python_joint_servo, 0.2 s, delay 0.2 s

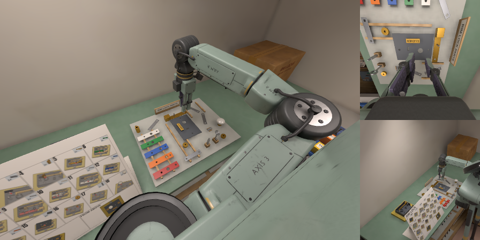R joints 90 105 -80 103 -72 96 104, 613 -285 140, 0 0 -100, 100 1 0, 24. Torso joints 617. Base. Head -30 48. Camera 225 -39 545, 58 -34 -74, -50 -87 0
arm.servo_j([1.577, 1.841, -1.394, 1.799, -1.264, 1.674, 1.820])
arm.gripper.move(0.024)
torso.move(0.617)
base.move(0.000, 0.000, 0.000)
head.move(-0.524, 0.836)

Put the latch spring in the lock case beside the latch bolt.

arm.servo_j([1.696, 1.803, -1.412, 1.834, -1.302, 1.658, 1.736])
